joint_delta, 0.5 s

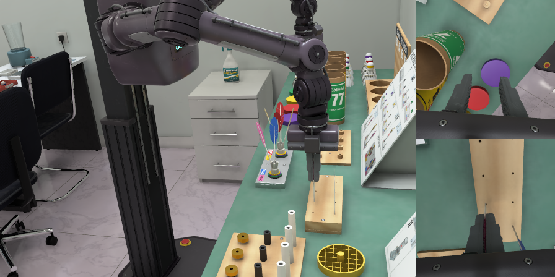R joints 103 32 -125 78 -65 15 38, 565 -241 101, 0 -2 -100, 99 14 0, 1. L joints 127 63 -126 115 -81 13 84, 425 307 206, 0 0 -100, -81 -59 0, 36. Torso joints 728. Camera 771 -1191 618, -41 83 -38, 91 40 -11

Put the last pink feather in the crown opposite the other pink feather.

R542511515517457520494499
